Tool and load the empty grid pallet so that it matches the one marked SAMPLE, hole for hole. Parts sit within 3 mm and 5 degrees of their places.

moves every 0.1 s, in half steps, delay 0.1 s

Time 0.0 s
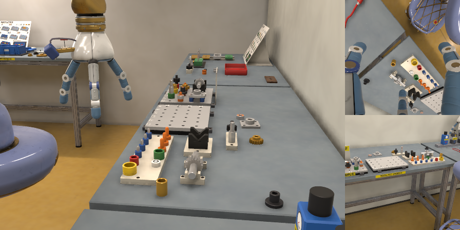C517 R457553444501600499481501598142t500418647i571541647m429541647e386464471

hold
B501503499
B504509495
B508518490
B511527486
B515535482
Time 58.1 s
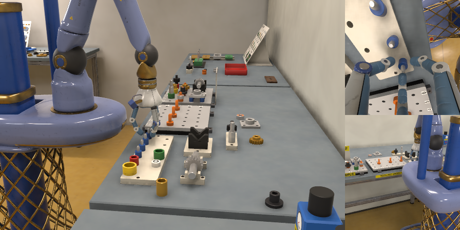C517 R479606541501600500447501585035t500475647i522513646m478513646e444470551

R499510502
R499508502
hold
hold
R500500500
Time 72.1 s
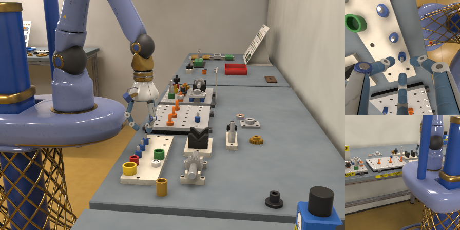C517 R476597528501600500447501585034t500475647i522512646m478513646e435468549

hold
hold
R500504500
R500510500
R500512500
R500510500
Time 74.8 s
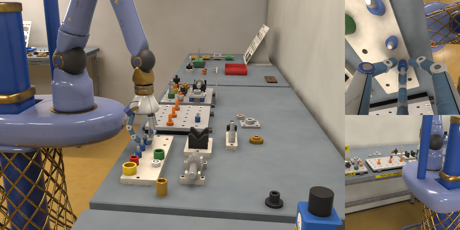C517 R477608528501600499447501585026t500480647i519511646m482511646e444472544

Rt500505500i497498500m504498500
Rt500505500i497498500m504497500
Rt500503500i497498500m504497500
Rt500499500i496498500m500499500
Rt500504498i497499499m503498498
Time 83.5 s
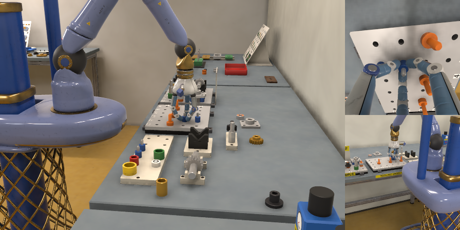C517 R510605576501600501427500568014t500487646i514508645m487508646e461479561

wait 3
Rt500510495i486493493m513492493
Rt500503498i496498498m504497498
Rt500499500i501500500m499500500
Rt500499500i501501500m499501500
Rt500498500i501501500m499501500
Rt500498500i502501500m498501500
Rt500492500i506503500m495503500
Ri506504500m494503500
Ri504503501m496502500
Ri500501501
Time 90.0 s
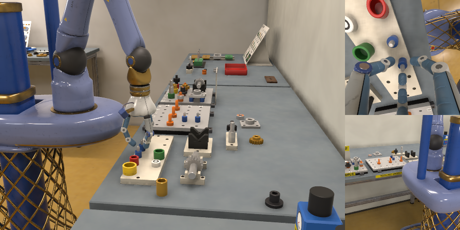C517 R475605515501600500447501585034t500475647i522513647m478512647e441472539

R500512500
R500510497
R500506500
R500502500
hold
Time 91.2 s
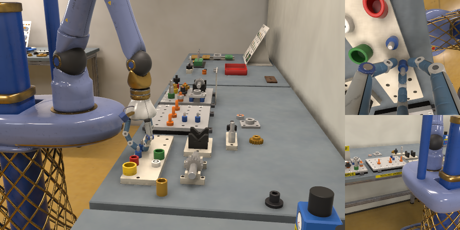C517 R475608515502600500447501585024t500481647i517510647m482510647e443473538

Rt500505500i495497500m504497500
Rt500505500i499499500m504497500
Rt500502499i496498498m503498499
Rt500508495i488493493m510494494
Rt500512493i483490490m515492491
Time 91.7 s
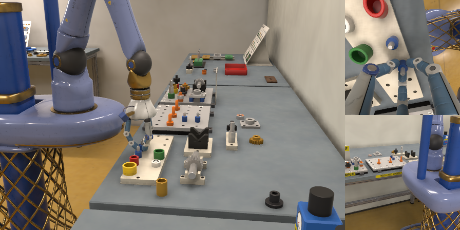C517 R475608515502600500447501585017t500485647i514508647m485509647e443473538

Ri484491491
Rt500511495
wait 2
R500498500
R499494502
R499490502
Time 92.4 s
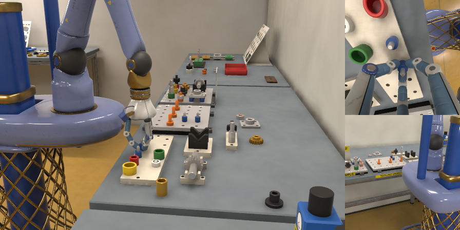C517 R475608515502600500447501585015t500486646i513507647m486508646e443473538

R499488502
R502488501
R502488501
R500488500
R498490499
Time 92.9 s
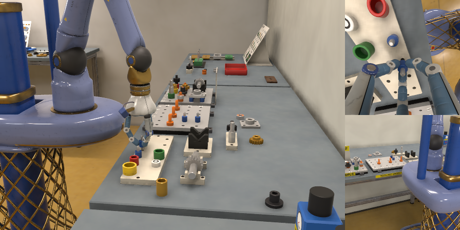C517 R475605515502600500447501585015t500486646i513507647m486508646e441472540

R500494500
hold
R500498500
hold
R500498500
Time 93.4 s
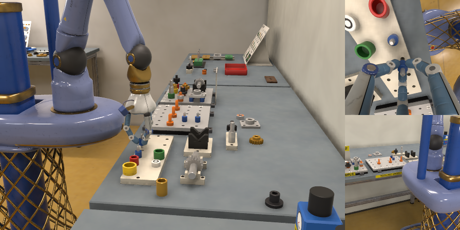C517 R475603515502600500447501585015t500486646i513507647m486508646e440471540

R500490500
R500480500
R500472500
R500466500
R500460500500502503500
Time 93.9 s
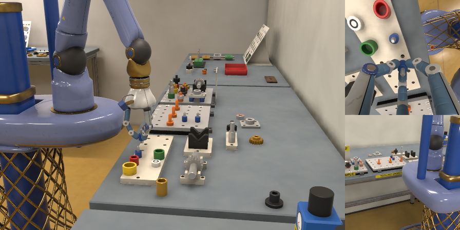C517 R475599515502600500447501585015t500486646i513507647m486508646e437470543

R503456502502506501500
R514464514500508500500i484491491m515491491
R524476527500508500500t500513494i482490490m517490490
R535488536502510501500t500511494i484491491m515491491
R543498542502512501500t500510495i485492492m514492492
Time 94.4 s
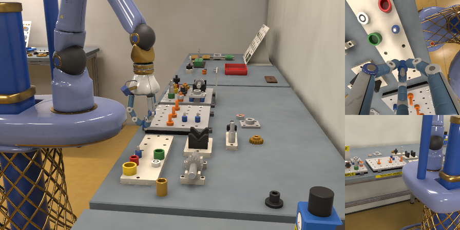C517 R479590519501600499452501588014t500486646i513507647m486508646e432467548

R545500546500512500500
R548500548500512500500
R547500550500512500500
R548500548501512498500
R547500550501512498500
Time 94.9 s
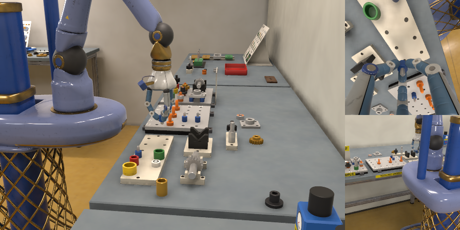C517 R491590532500600499463501593014t500485646i513507647m486508646e438468550

R547500550501512498500
R548500548500512500500
R546500549500512500500
R544500550501512498500
R543500549501512498500e529510518
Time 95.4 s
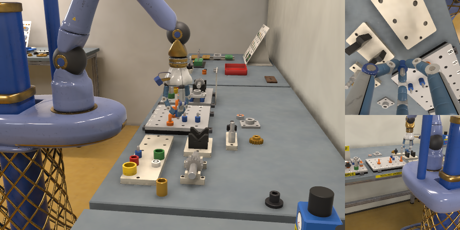C517 R504590546500600499474501596014t500485646i513507647m486508646e445471552

R544502548501510498500e532512520
R544504548500510500500e532514518
R541502545500510500500
R535502540501510498500
R529510531501510498500
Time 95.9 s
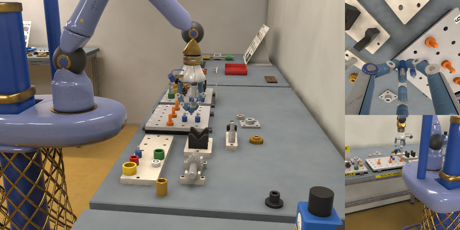C517 R515590559500600499483501599014t500485646i513507647m486508646e454474557

R523520523501508498500
R513530513
R505532504
R501528498
R503522500
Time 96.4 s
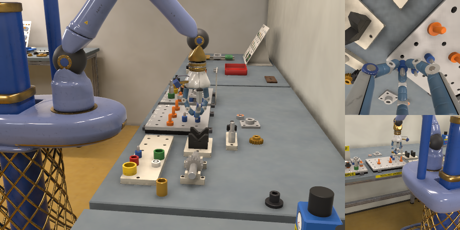C517 R520597563500600500488500599014t500485646i513507647m486508646e461478559

hold
R500502500
hold
hold
R500500500
R500502500
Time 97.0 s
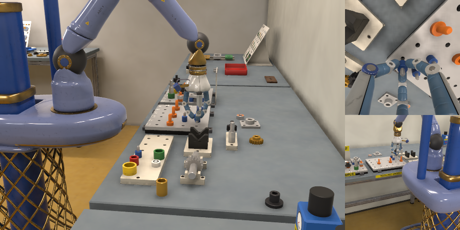C517 R520599563501600500488500599014t500485646i513507647m486508646e462480559

R500504500
R500506500
R500506500
R500504497
hold
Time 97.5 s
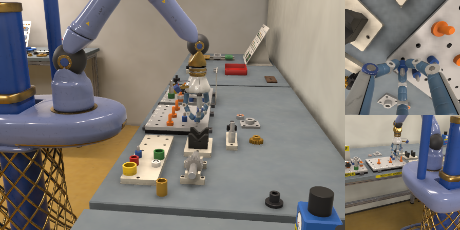C517 R520601563501600500488500599014t500485646i513507647m486508646e463480559

R500500500
hold
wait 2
R497500500
R496502499
R496506499
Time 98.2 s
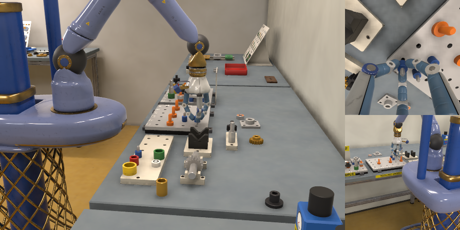C517 R520601563501600500488500599014t500485646i513507647m486508646e463480559

R497508500
R497506500
R498506499
R500508500i486491492
R500510500
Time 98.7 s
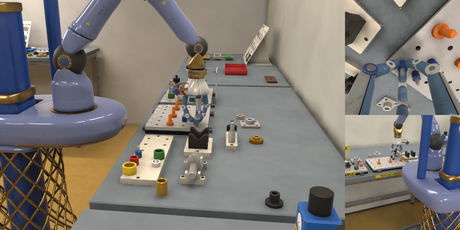C517 R519603563501600500488500599014t500485646i513507647m486508646e464481558

R500500500t500513494i483490490m517491490
Rt500513493i483490489m518490489
hold
hold
hold
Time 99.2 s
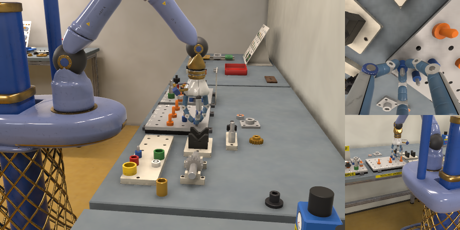C517 R519603563501600500488500599014t500486646i513507646m486508646e464481558

hold
Rt500512495i485491492m515491491
Rt500510495i486492492m514492492
R501498498
R503500500i486492492
R503504500
R500506500
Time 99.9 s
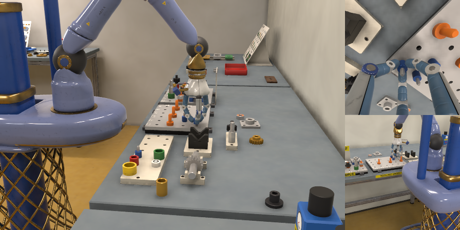C517 R519603563501600500488500599014t500485646i513507646m486508646e464481558

R500506500
R500506500
R500506500
R498506499
hold
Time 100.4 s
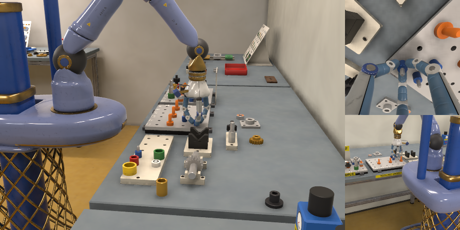C517 R520604563501600500488500599014t500485646i513507646m486508646e465482558

R501504498
hold
Rt500511495i485491491m515491491
Rt500513494i483490490m517490490
Rt500514493i481489488m518489488
Rt500515492m519488487
Rt500513494i483490490m517490490
Rt500505498i493496497m507496497
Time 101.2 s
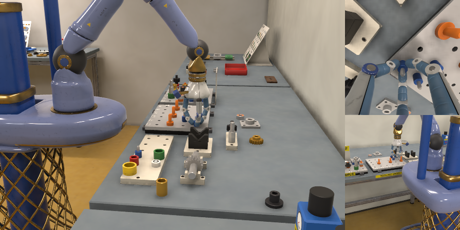C517 R520605563501600500488500599014t500486646i513507646m486508646e466482558

Rt500499500i501500500m500500501
Rt500499500i501501500m499500500
Rt500498500i501501500m499501500
Rt500498500i501501500m498501500
Rt500495500i504502500m496502500
Rt500494500i506503499m494503499
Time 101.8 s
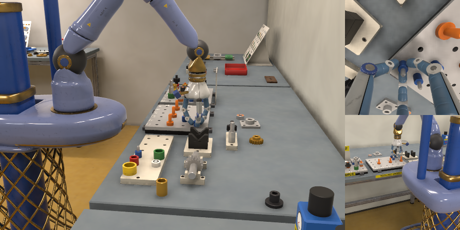C517 R520605563501600500488500599019t500483646i515509647m484510647e466482558

Rt500495500m496502499
Ri503502500m498501500
hold
Rt500499500
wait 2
R500490500
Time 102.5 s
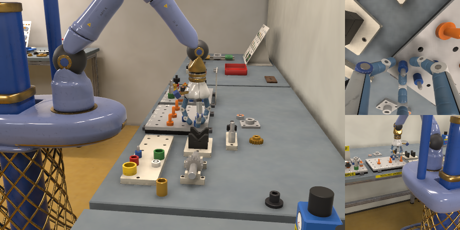C517 R520605563501600500488500599032t500477646i521512647m480512646e466482558

R500480500
R500472500
R498468499
R498462499
R497460498t500498500i501500500m499500500
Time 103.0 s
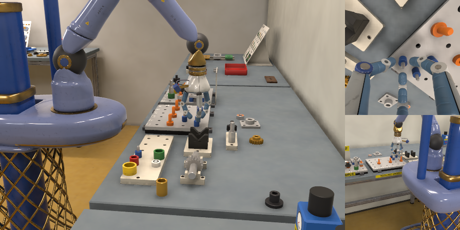C517 R519599563501600500488500599032t500477646i521512647m480512646e462480558

R487466484500496500500
R476478469500490500500
R469490458499488502500
R465498454499488502500
R459500452500488500500
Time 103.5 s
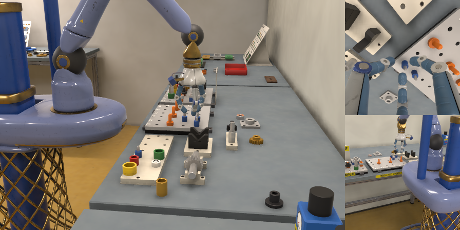C517 R514593556501600499481501598034t500475646i522512647m479512646e455475556

R457500451500488500500
R457500448499488502500
R455500447499486502500
R455500447500486500500
R457500445500486500500
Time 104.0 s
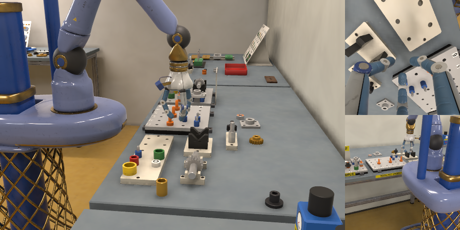C517 R502593542501600500469501595034t500475646i522512647m479512646e447472551

R459500442499486502500
R459500442499486502500
R459498445500486500500
R460496448500486500500
R460496448499488502500
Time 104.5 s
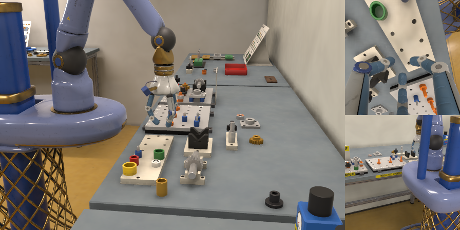C517 R491592526502600500457501590034t500475646i522512647m479512646e441470547

R461498449499488502500
R463498450499488502500
R464498451500488500500
R466500453500488500500
R468502457497490500500
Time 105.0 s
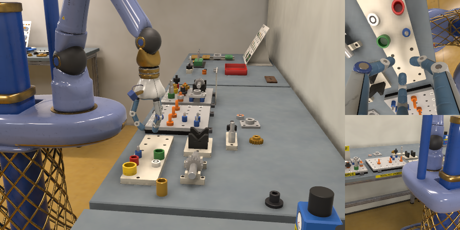C517 R481592512501600500446500584034t500475646i522512647m479512646e436469543

R470500461497490500500
R472500465500490500500
R477508471
R483518479499498502500
R492522488499498502500
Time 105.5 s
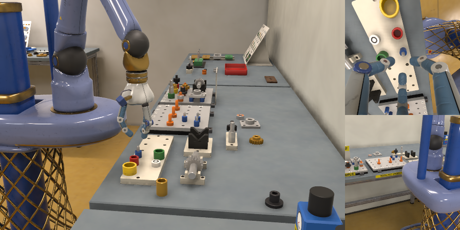C517 R474593503501600500440501580034t500475646i522512647m479512646e434469540

R498520496
R500512500
hold
hold
hold
R500502500
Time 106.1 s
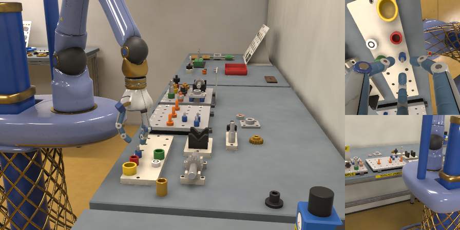C517 R473597502501600500440501580034t500475646i522512647m479512646e436471537

R500508500
R501512498
R500512500
R500512503e500504487
R500512503
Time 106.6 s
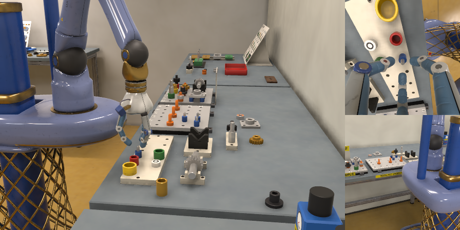C517 R473600502501600500439501580034t500475646i522512647m479512646e437472536

R500512500
R500512500
R500510500
R500510500
R500512500
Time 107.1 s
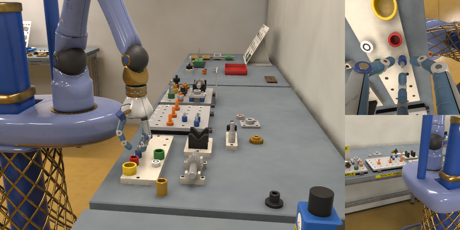C517 R473603502501600500440501580034t500475646i522512647m479512646e438473533

R500512500e500506487
R500512500e498504486
R498510499
R500512500
R500512500
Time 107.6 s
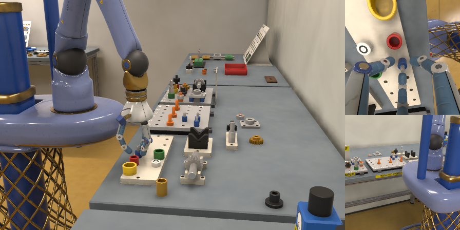C517 R473606502501600500440501580034t500475646i522512647m479512646e439474530

R499510502
R499508502e496504489
hold
hold
R500500500
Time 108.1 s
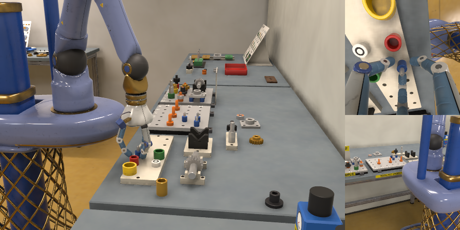C517 R473608502501600500440501580034t500475646i522512647m479512646e439476528

hold
Rt500502500i497499500m502499500
Rt500504500i495498500m504498500
Rt500504500
Rt500504500i495497500m504498500
Rt500504500i495497500m504498500
Rt500504500i495497500m504498500
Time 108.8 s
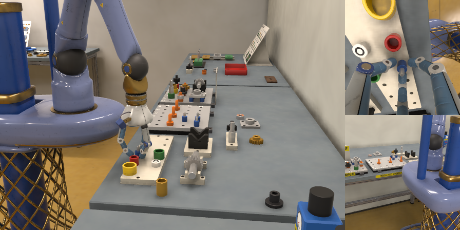C517 R473608502501600500440501580025t500479646i517510647m482510646e439476528

Rt500504500i495497500m504497500
Rt500504500i495497499m504497500
Rt500501500i498498499m501499500
Rt500506497i491494494m509495495
Rt500512494i483490490m516491490
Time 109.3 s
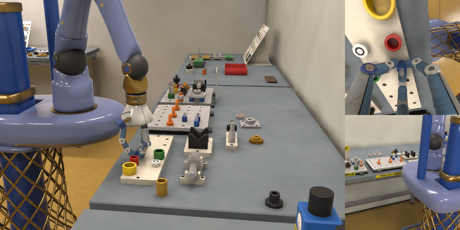C517 R473608502501600500440501580017t500482647i513508647m486508647e439476528

Rt500516491i479488486m520489486
Ri480489487m519489488
R500498500t500515492
R500494500
R498490499
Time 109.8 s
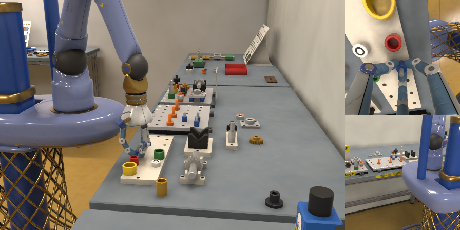C517 R473608502501600500440501580014t500484646i512507646m487508646e439476528

R498488499
R500488500e486494499
R500488500
R500488497
R500488500
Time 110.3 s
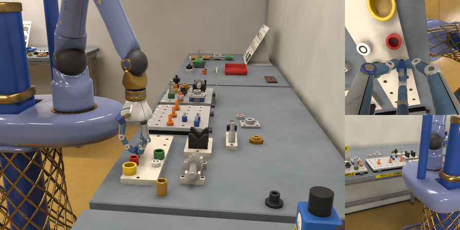C517 R473605502501600500440501580014t500484646i512507646m487508646e437474528

R502492501
hold
hold
hold
R498490499
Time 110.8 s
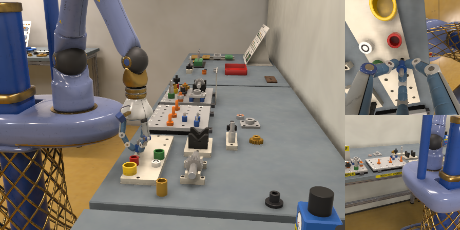C517 R473604502501600500440501580014t500484646i512507646m487508646e436474529

R498478499
R497470500
R499468502
R500464500500502500500
R503460502500506500500m517488488
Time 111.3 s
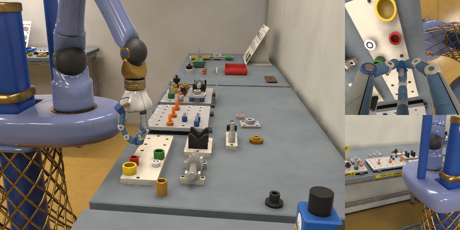C517 R473597502501600499440501580014t500484646i512507646m487508646e433471533

R510466516500510500500
R519476531500514500500
R526488541502516501500
R528496548503518500500
R529500551501518498500
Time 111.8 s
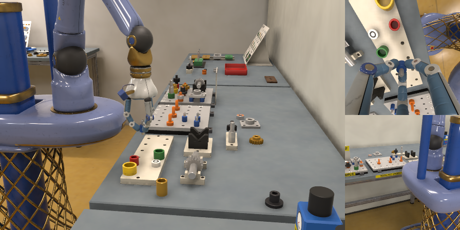C517 R477590509501600499450501586014t500484646i511507646m487507646e431468540

R529500554500518500500
R532498556500520500500
R532498559500522500500
R531500560501522498500
R533500562503520500500
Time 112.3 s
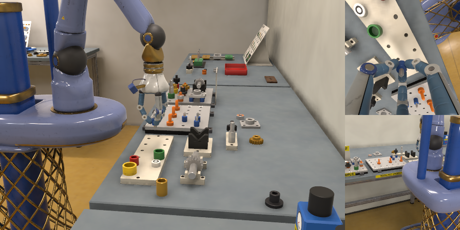C517 R485590525501600499467502594014t500484646i511507646m487507646e433468545

R534500560502520501500
R537498560500520500500
R536498561501520498500
R534498563501520498500
R534498560501520498500
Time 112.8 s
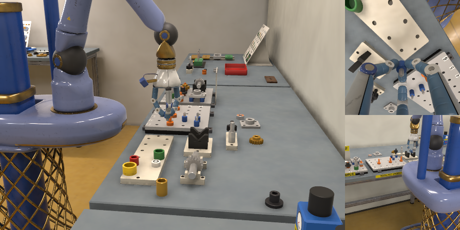C517 R495590542501600499486501599014t500484646i511507646m487507646e438469548

R531500558501520498500
R529502554500520500500
R530502549500518500500
R531500548503516500500
R528502545503516500500
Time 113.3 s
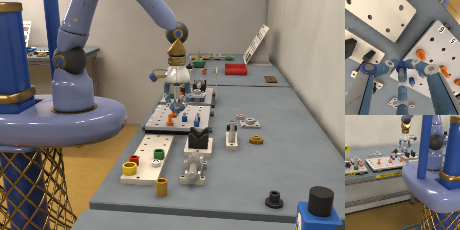C517 R503590557500600498504502600014t500484646i511507646m487507646e445471552

R521512537501514498500
R515520530501510498500i481490488
R509526515500506500500
R503532502500502500500
R500530500t500510495i487493493m512491493
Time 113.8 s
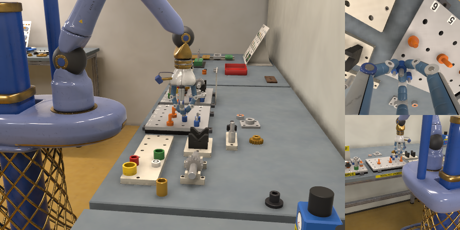C517 R508595565500600499514501599014t500484646i511507646m487508646e452474554

R498524499
R500512500
hold
hold
hold
R500502500
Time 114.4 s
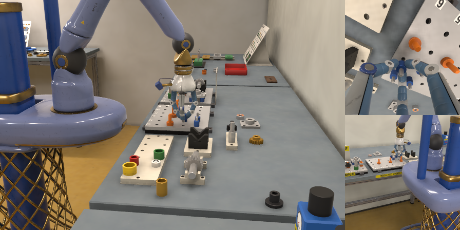C517 R508599565501600499514501599014t500483646i511507646m487507646e455475553

R499504502
R499504502
R499504504
R499506504
R499506502498500499500
